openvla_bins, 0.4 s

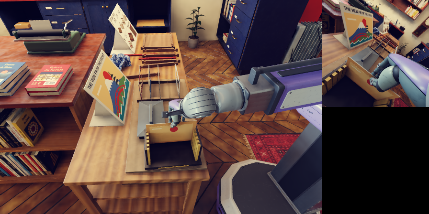R 43 59 689, -12 73 67, -20 -68 70, 0, tips 15 39 122, 21 54 121, 4 53 123, -12 51 119, -27 51 106. Base. Camera 680, -1 -73 -68

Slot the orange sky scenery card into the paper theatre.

128 141 140 137 128 129 4 128 124 129 128 131 128 128 130 129 128 130 129 128 129 128 128 128 128
